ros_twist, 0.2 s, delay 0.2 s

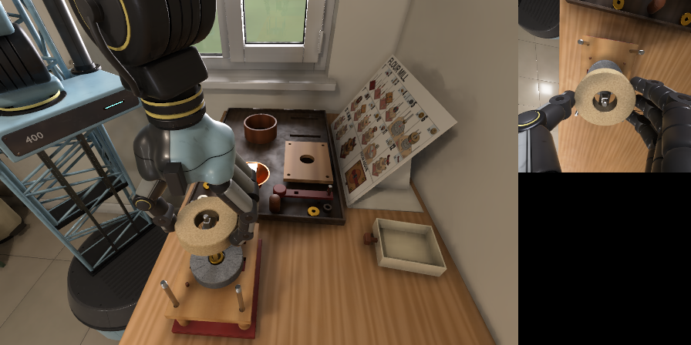R 700 -2 1063, 0 0 -100, 79 61 0, 89, tips 0 -56 176, 30 47 178, 0 56 178, -30 46 178. Camera 912 -141 1364, -46 60 -66, 81 59 -3

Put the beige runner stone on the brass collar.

twist: {linear: {x: 0.005, y: 0.004, z: -0.024}, angular: {x: 0.00, y: 0.00, z: 0.00}}
gripper: {position: 0.074}
thumb: {thumb_x: 0.000, thumb_y: 0.000, thumb_z: 0.000}
index: {index_x: 0.000, index_y: 0.000, index_z: 0.000}
middle: {middle_x: 0.000, middle_y: 0.000, middle_z: 0.000}
ring: {ring_x: 0.000, ring_y: 0.000, ring_z: 0.000}
